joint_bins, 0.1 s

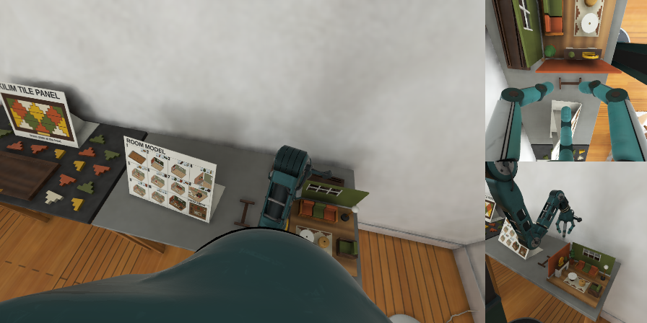R joints 5 12 129 -13 -103 -163, 441 -48 296, 0 5 -100, -88 48 2, 48, tips 0 -32 152, 28 16 153, -28 16 153. Torso joints 840. Base. Camera 99 17 922, 54 13 -83, 24 -97 0

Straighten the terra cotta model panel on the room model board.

done
